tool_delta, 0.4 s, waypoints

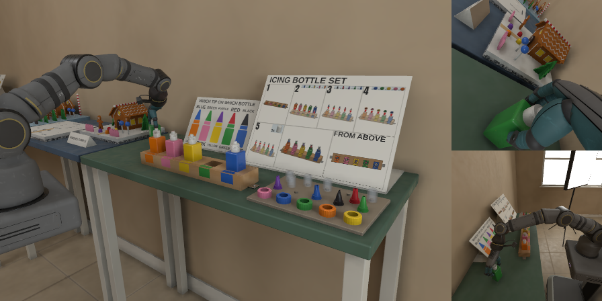R -291 259 1259, 0 100 0, -42 0 91, 34, tips 13 15 104, 18 61 105, 3 62 105. Base. Camera 329, -1 28 96, 100 4 0

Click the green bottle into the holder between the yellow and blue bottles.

R500499500500500500485t503530491i499480494m501488497 B500500500
